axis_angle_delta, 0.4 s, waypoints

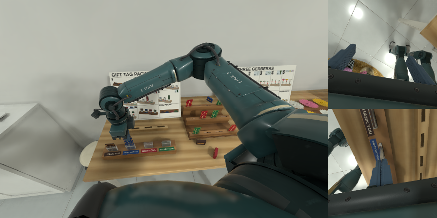R 411 -27 129, 2 -1 -100, 92 -39 2, 0. L 352 378 213, 0 0 -100, 0 -100 0, 110. Base. Head -28 42. Camera 103 -39 533, 65 -35 -67, -47 -88 0

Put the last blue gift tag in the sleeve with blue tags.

right position: 0.0 0.0 -2.1; rotation: 0.73 -0.68 0.01 0.1
base: 0.0 0.0 0.0
